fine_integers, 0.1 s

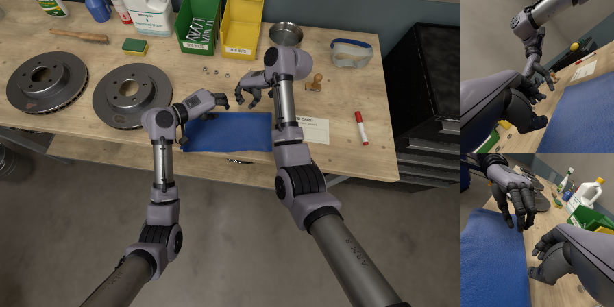R 645 -53 69, -16 10 -98, 53 85 0, 22, tips 15 28 124, 22 65 125, 5 65 125, -11 40 66, -27 38 60. L 607 37 80, 33 -49 -80, -44 67 -59, 32, tips 15 -23 124, 23 -71 125, 5 -70 125, -11 -40 66, -27 -38 60. Base. Camera 216 1 679, 36 0 -93, 0 -100 0
64522,-5325,6949,-8130,-28429,-804,2216,1521,2820,12404,2212,6548,12516,500,6524,12509,-1130,4005,6628,-2703,3756,5966,60654,3677,7956,-8136,27022,-8870,3202,1482,-2340,12399,2259,-7053,12523,500,-7030,12502,-1129,-4000,6618,-2707,-3778,5972,0,0,0

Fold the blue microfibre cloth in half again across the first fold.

64542,-5403,6973,-8139,-28438,-813,2180,1530,2808,12405,2220,6541,12518,500,6464,12426,-1131,4004,6639,-2734,3799,5933,60664,3570,7939,-8139,27021,-8866,3195,1491,-2327,12399,2251,-7060,12521,500,-7048,12508,-1126,-4053,6591,-2694,-3809,5941,-489,-3909,995
